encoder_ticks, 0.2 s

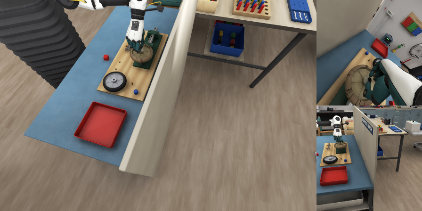R joints 54 11 33 -28 -101 112, 543 -442 111, 0 0 -100, -54 -84 0, 8, tips 17 31 107, 18 63 108, 6 44 74, -10 40 66, -21 39 59. Torso joints 380. Base. Camera 465 -1047 647, 12 44 -89, 96 -29 -2
2664,2169,2425,1730,899,3317,8,17,31,107,18,63,108,6,44,74,-10,40,66,-21,39,59,380,0,0,2048

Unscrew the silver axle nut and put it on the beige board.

2663,2169,2426,1729,901,3311,3,17,36,107,19,58,108,6,44,74,-10,40,66,-21,39,60,380,0,0,2048
